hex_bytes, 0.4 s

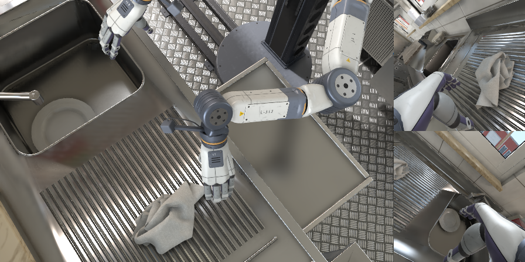R -151 963 585, 0 100 0, -80 0 -60, 96, tips 15 -12 123, 21 106 124, 4 106 125, -13 107 122, -28 104 102. L 49 1058 253, 0 100 0, -12 0 99, 85, tips 15 4 124, 21 -96 126, 4 -97 125, -12 -98 122, -28 -98 106. Camera 2056, 2 94 34, 100 -2 0

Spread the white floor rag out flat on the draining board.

8008008008008008000008008008008008008008008008008008008008008008008347ECA2C8007FF7D45D880273D8077FE88680180185480180188080280287281A
